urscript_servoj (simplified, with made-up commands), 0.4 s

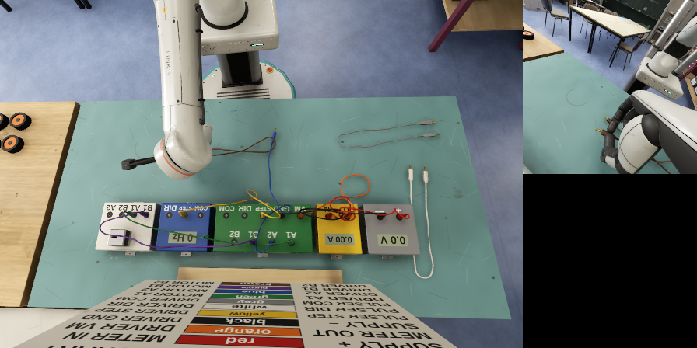R joints 4 44 70 -155 -116 36, 630 -128 62, 13 -18 -97, -99 -9 -12, 0, tips 24 54 154, 26 78 157, 9 64 90, -14 60 80, -31 59 72. Torso joints 495. Base. Camera 933 100 774, -32 -2 -95, 7 100 -5
servoj([0.0733, 0.7730, 1.2189, -2.7022, -2.0290, 0.6307])
rq_move(255)
set_thumb([0.024, 0.054, 0.154])
set_index([0.026, 0.078, 0.157])
set_middle([0.009, 0.064, 0.090])
set_ring([-0.014, 0.060, 0.080])
set_little([-0.031, 0.059, 0.072])
set_torso([0.495])
set_base([0.000, 0.000, 0.0000])

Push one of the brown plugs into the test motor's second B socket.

servoj([0.1955, 0.7268, 1.2026, -2.5401, -2.0109, 0.5884])
set_thumb([0.025, 0.062, 0.151])
set_index([0.028, 0.071, 0.153])
set_middle([0.009, 0.064, 0.089])
set_ring([-0.014, 0.061, 0.079])
set_little([-0.031, 0.059, 0.073])
